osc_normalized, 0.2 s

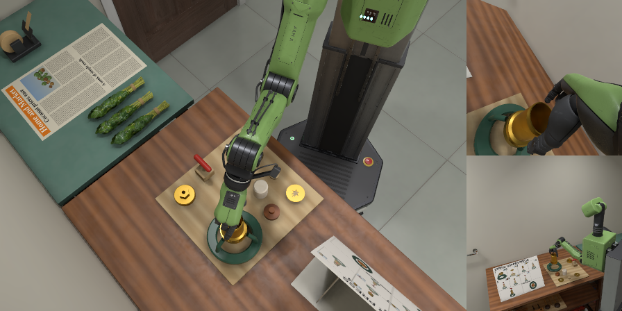R 609 -193 177, 0 -11 -99, 100 4 -1, 52, tips 15 1 125, 15 92 126, 6 44 74, -10 40 66. Camera 912 -24 1271, -39 -19 -90, -35 93 -4

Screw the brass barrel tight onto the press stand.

[-0.002, -0.003, -0.048, -0.064, -0.007, 0.095, -0.09, 0.000, 0.000, 0.000, 0.000, 0.000, 0.000, 0.000, 0.000, 0.000, 0.000, 0.000, 0.000]
